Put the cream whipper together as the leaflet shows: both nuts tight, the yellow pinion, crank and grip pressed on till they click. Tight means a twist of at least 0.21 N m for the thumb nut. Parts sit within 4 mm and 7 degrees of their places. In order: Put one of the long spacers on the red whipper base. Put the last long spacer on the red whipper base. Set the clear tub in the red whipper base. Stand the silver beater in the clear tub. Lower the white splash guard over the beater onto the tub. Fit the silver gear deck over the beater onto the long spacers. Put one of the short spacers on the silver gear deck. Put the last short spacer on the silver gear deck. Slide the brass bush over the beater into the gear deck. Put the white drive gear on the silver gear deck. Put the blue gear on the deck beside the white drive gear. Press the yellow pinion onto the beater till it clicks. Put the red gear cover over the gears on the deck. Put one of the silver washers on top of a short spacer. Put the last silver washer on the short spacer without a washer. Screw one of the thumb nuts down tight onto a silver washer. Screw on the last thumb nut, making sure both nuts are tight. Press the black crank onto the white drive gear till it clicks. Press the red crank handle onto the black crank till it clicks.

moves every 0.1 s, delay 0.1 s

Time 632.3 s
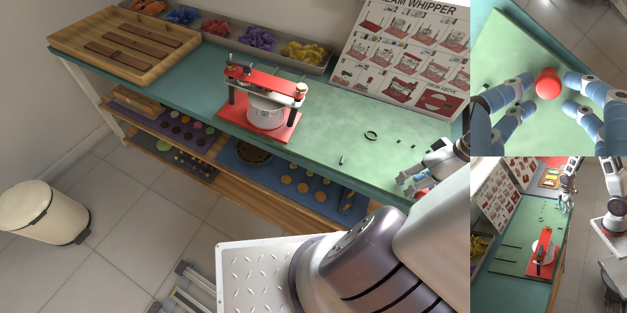C556 R618624312500600500402500480030t518477647i518524646m482523647r482478647e587475288 E495556

Rt500505500i500496500m500495500r500506500
Rt500505500i500496500m500495500r500506500
Rt500505500i500496500m500495500r500506500
Rt500505500i500496500m500495500r500506500
Rt500499500i500501500m500495500r500506500
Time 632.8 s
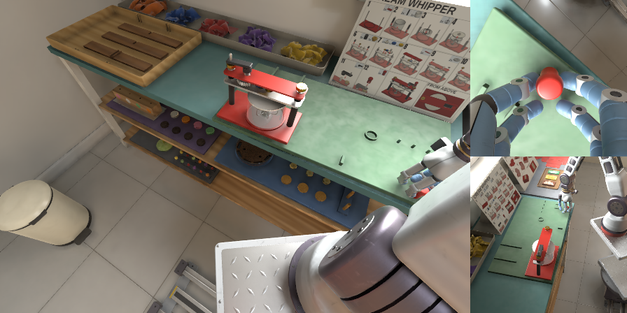C556 R618624312500600500402500480018t518484647i518519646m482516647r482486647e587475288 E495556

Ri500501500m500495500r500506500
Rm500495500r500506500
Rm500494500
Rt500501500m500494500
Rt500504499i500495499m500496498r500505498
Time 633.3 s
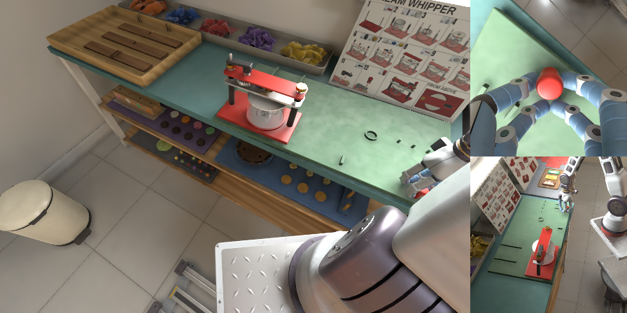C556 R618624312500600500402500480020t518483647i518520647m482509647r482494647e587475288 E495556

Rt500508497i500490497m500491495r500511495
Rt500511496i500485495m500487493r500516492
hold
R500498500t500509497
R500494499
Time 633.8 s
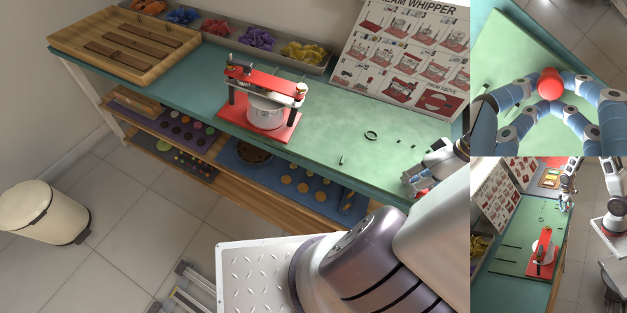C556 R618624312500600500402500480015t518486646i518518646m482507646r482496647e587475288 E495556

R500491500
R500491500
R500494500
hold
hold
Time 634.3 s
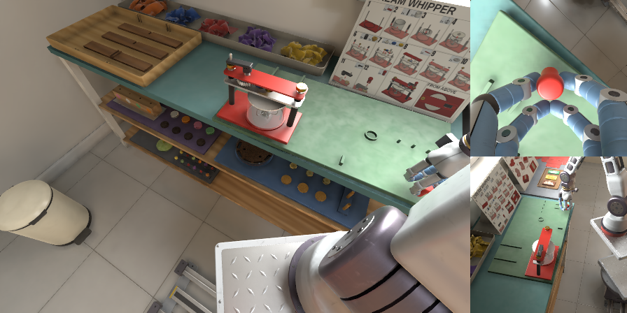C556 R618620312500600500402500480016t518486646i518518646m482507646r482496647e584473285 E495556

R499492501
R497482502
R489470508
R479463515
R470463521
